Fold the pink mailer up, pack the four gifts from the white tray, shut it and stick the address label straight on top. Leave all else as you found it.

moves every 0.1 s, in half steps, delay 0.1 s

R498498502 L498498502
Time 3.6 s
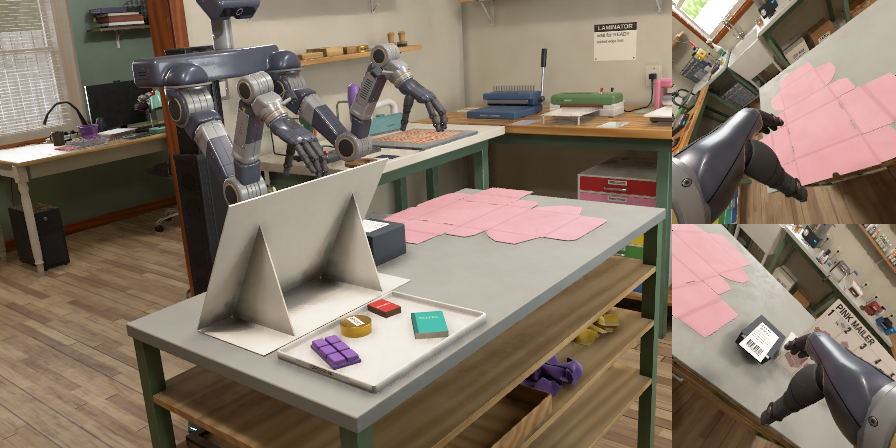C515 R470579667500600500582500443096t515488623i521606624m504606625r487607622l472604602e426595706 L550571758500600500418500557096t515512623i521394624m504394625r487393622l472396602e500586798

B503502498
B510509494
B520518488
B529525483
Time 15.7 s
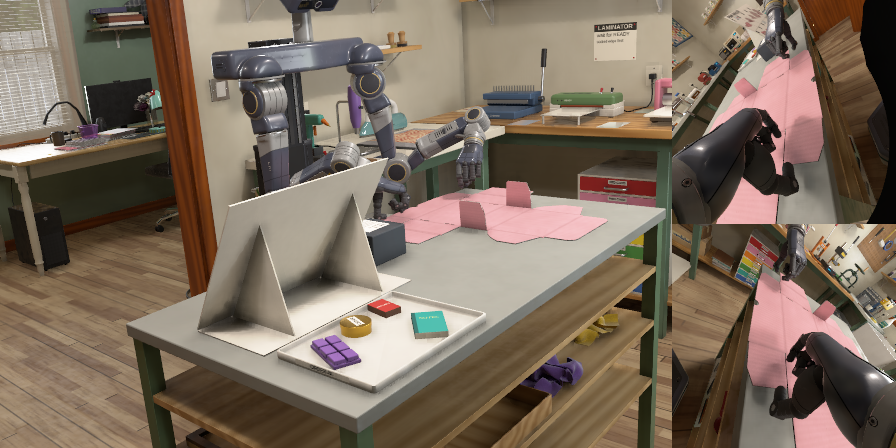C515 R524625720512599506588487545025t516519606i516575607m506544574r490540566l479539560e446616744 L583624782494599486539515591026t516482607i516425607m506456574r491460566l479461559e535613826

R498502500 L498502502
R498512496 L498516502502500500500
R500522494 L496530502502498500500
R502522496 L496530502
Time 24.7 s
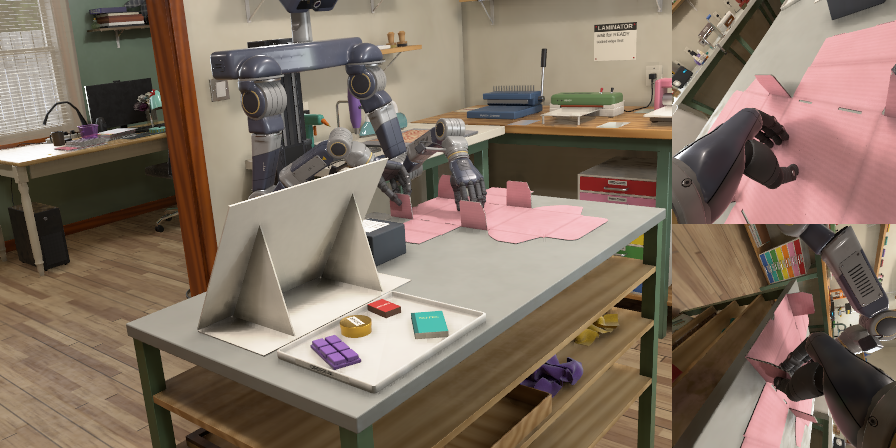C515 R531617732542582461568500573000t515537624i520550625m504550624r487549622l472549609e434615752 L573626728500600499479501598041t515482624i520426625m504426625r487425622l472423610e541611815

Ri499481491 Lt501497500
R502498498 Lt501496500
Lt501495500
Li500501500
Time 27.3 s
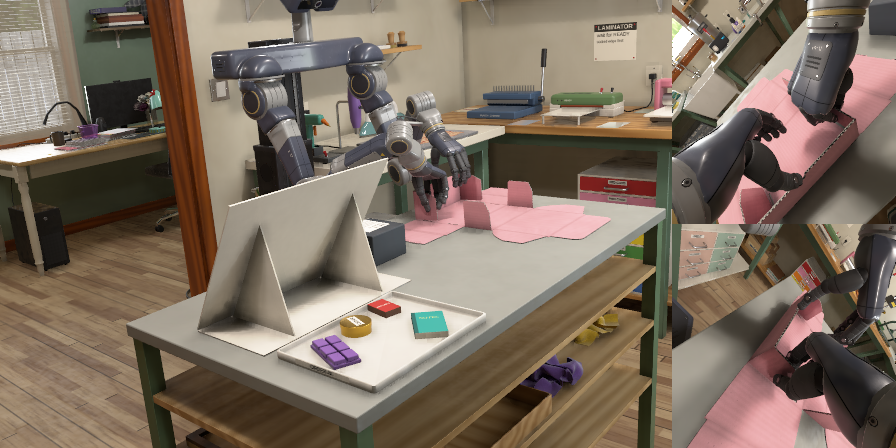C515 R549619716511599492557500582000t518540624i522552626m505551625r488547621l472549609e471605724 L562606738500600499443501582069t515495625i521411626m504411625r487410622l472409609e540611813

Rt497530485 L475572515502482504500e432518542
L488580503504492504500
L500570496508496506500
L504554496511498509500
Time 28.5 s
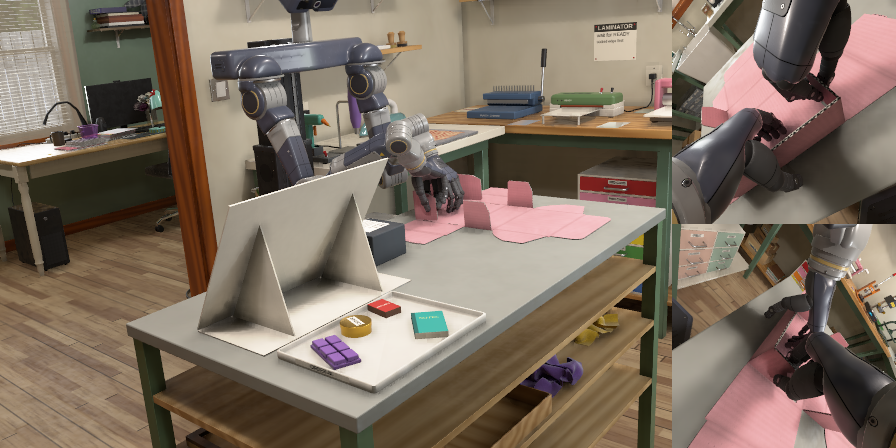C515 R549619716511599492557500582000t517540624i522552626m504551625r488547621l472549609e471605724 L558625741492599506430490571068t515496625i521414625m504413624r487410622l472409609e529614819

Rt498523490i498483493m500496498r501496498 Li501492500m500493501
Rt499508497i500494498m500499499r500499499
Rt501500500i502501500m500501500r500501500l500501500 Li501491500m500493501
Rt501498500i504503501m500503500r500502500l500503500 Li501491499m500493501
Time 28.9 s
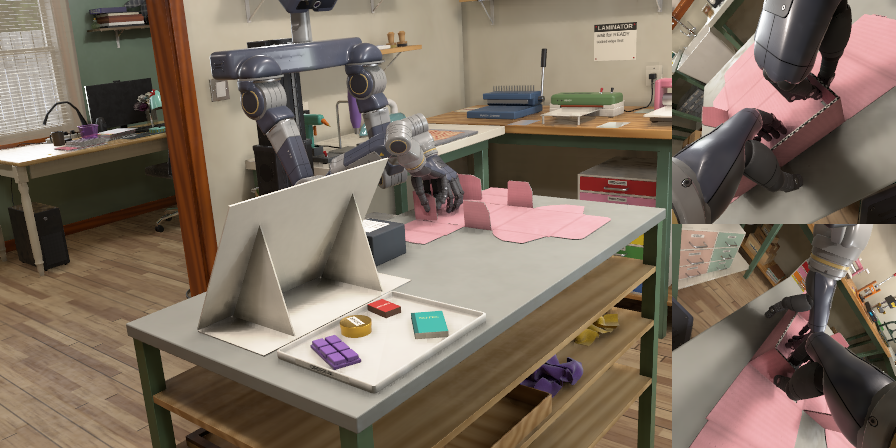C515 R548619716511599492557500582000t516539624i518551626m504551625r488547621l472549609e471605724 L558625741492599506430490571068t515496625i521413626m504412625r487410622l472409609e529615819

Rt500498499i502507501m500504500r500503500l500504500 Lm500492501
Rt500497499m500505500r500505500l499505500 Li501490499
Rt499489499i500512498m500512500r500514500l500518501
Rt498483500i500520498m500512500r500517500
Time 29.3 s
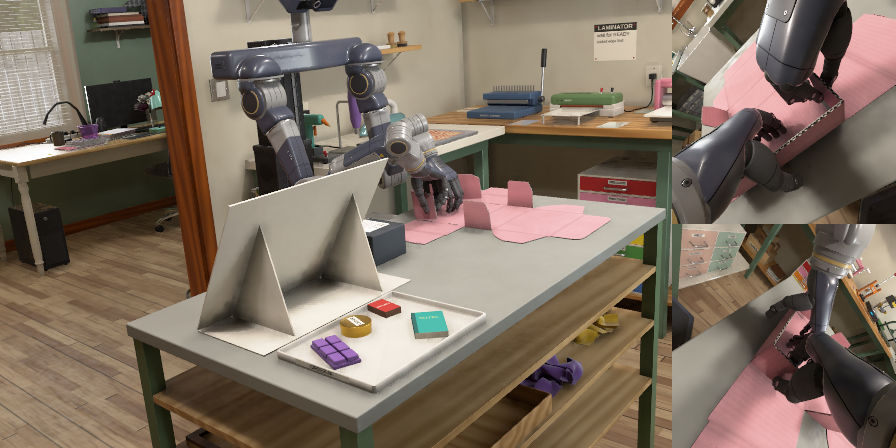C515 R548620717511599492557500582004t517535624i521554627m504555625r488550621l472552609e471605724 L558625741492599506430490571069t515496625i521412625m504412625r487410622l472409609e529615819

Rt498488501i500516498m500513501l501516500 Lm500492502
Rt499495501i500510500m500508501r500510500l501509499 Lt500499500i501490500
Rr500507500
Li501489499m501491502
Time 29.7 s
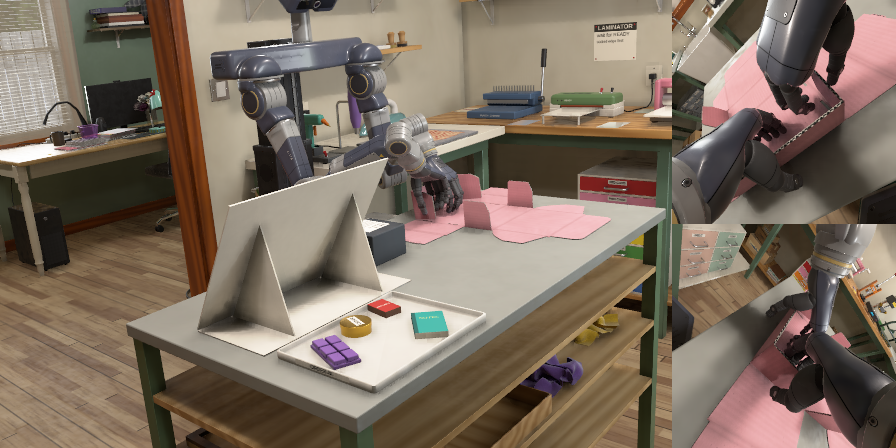C515 R548620717511599492557501582035t515521624i522572625m504569625r488567621l472571610e471605724 L558625741492599506430490571070t515496624i521412626m504411625r487410622l472409609e529615819

R504496496t500498500i500502500m500504500r500505500l500503500
R513464487500502500500l500503500
R527432478
R544430467500504498500 Li501493499
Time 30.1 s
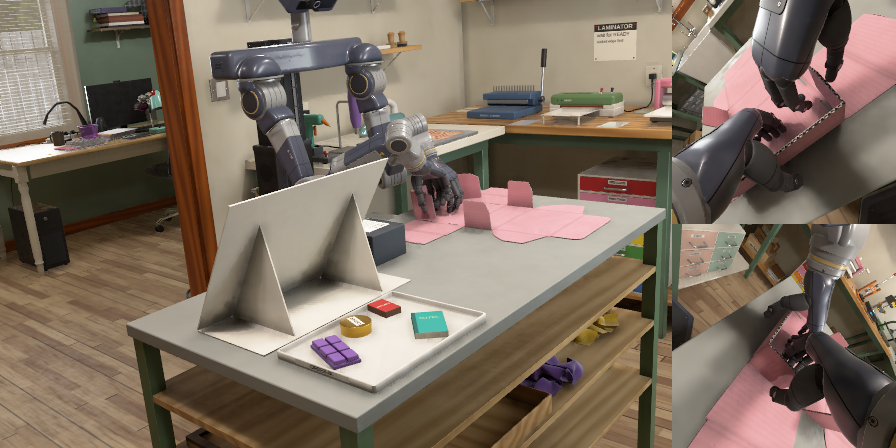C515 R549616716511599492557501582038t515521624i521573626m504573626r488574621l472576609e473603722 L558625741492600506430490571071t515496624i521408625m504411625r487410622l472409609e529615819

R559446453t500501500i500499500m500499500r500497500l500497500
R573470440498506498500t500506499i499497499m500498499 Li501494499
R578492431498506498500t500504500i500496500m500496500 Li500496499m500490501
R572512434498506498500t500504500i500495500m500495500r500496500l500495500 Li500497500
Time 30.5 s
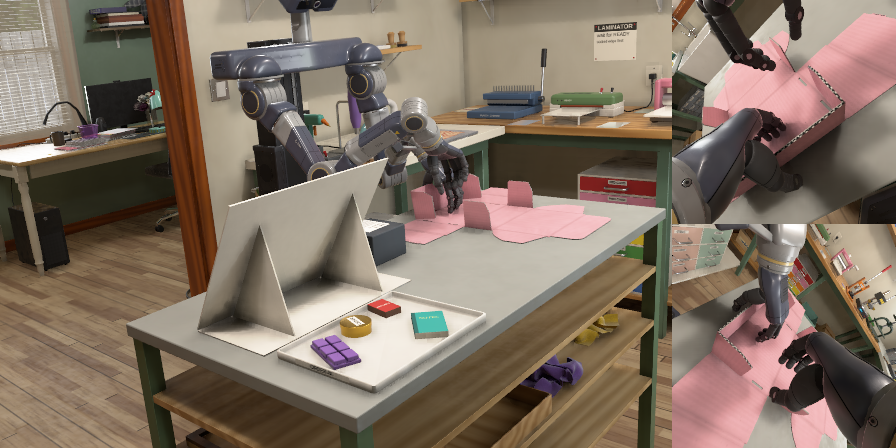C515 R562604706512599491560500580037t515521624i521573625m504573625r488573621l472574609e484591715 L558625741492600506430490571072t515496624i522407625m504412625r487410622l472409609e529615819

R561526442t500503500i500493500m500492500r500496500 Lt500499500i500498500
R548540455498502496500t500503500i500495500m500495500r500496500l500495500 Li500499500
R536548466498502496500t500507500i500495500m500495500r500496500l500495500 Lm501489502
R523554477t500503500i500496500m500495500r500496500l500494500 Li500501500
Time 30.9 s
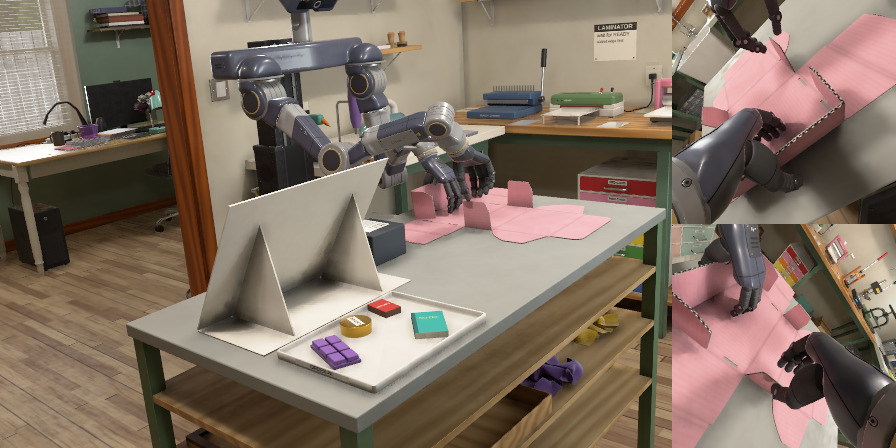C515 R576610693513599490562500578024t515526624i521565625m504566625r488568621l472569609e493578710 L558625741492599506430490571072t515496624i521407625m504412625r487410622l472409609e529615819

R513552487t500503500i500495500m500495500r500496500 Lm501488502
R508534494t500503500r500496500 Li500502500
Rr500496500 Lt500498500m501487502
Rt500501500 Li499503500
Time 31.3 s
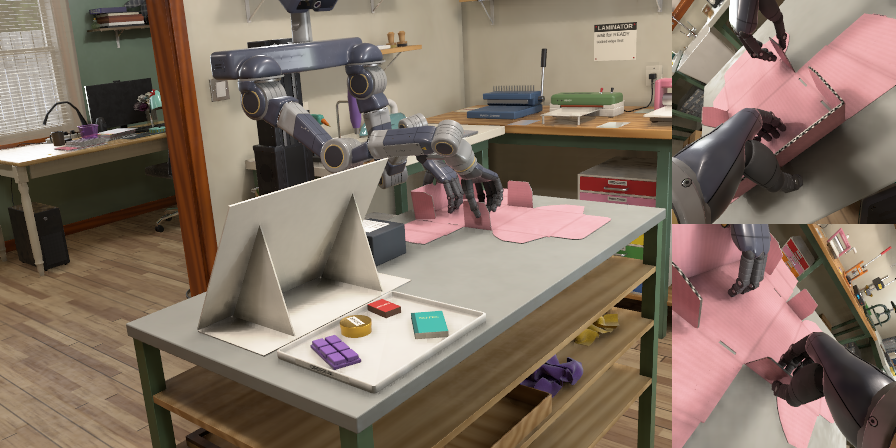C515 R579618690513599489563500578015t516530624i521561625m504561625r488563621l472563609e493578710 L558625741492599506430490571071t515496624i522407625m504412625r487410622l472409609e529615819

Rt500507498i500495499m500497499r500492500l500493500 Li499503501m501486502
Rt499504500i500495500m500495500r500496500l500494500 Li499504501
Rr500496500l501494500 Li499505501m501485502
Rt500501501i500497500m500496500r500495500l501494500
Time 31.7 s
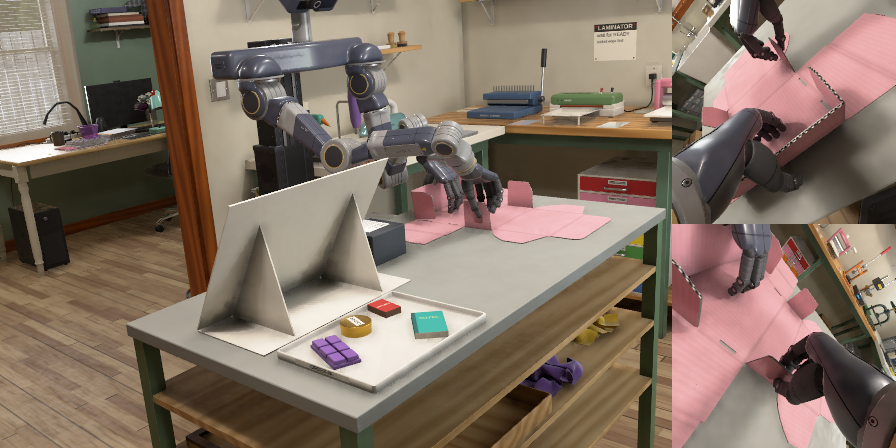C515 R579618690513598489563500578007t515536623i521557625m504558625r488557621l472558610e493578710 L558625741492599506430490571070t515495624i521407625m504413625r487410622l472409609e529615819

Rt500503500i500495500m500495500 Li499506501m501484502
Rt500504500m500495500r500496500 Lt500500501
Rt500505500r500498500 Li499507500m501483501
Rt501511496i499495497m500499498r500496500l500498500 Li499507500
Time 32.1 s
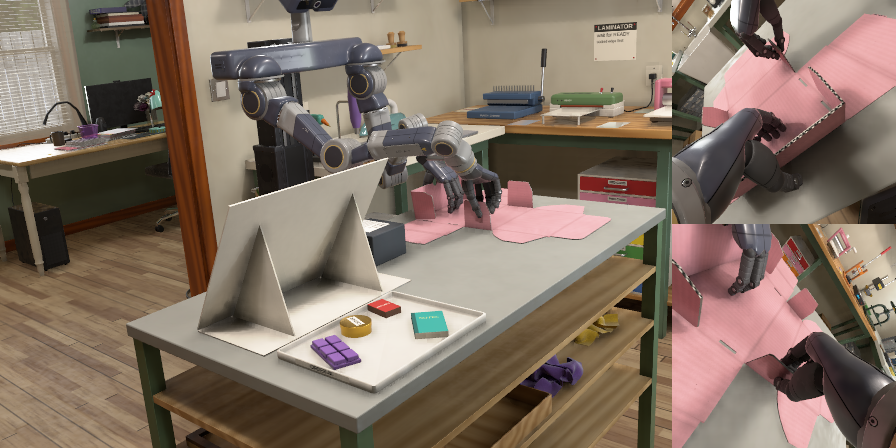C515 R579618690514598489563500578001t515537624i521553626m504553625r488552622l473553610e493578710 L558625741492599506430490571070t515495624i521408625m504413625r487410622l472409609e529615819

Rt503523490i499489495m500496497r500497500 Lt501499500i499508500m501482501
Rt504532483i498484492m500493495r501495498 Lt500498500i500502501m500497501r500506500l500505501
Rr501494497 Lt500493500i500503501m500501501
Ri496483492m501491496l500498500 Lt500495500i500502500m500502500
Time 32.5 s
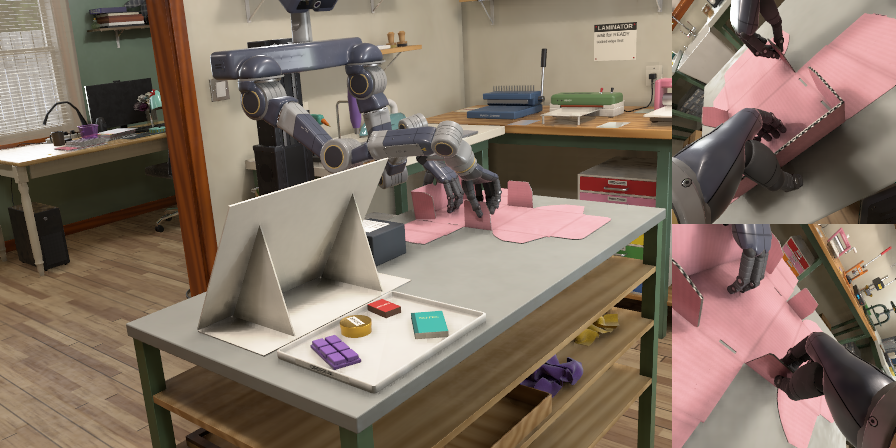C515 R579618690514598489563500578000t515540624i523552625m504552625r487551622l472551610e493578710 L558625741492599506430490571069t515496625i521411625m504413625r487411622l472410609e529615819

Rm501493497r501496498 Lt500498500i500499500
Ri493483492 Lt500501500m500499500
Rt502530485i495482491m500492496r501496498 Lt500502500
Lt500502500i501498501
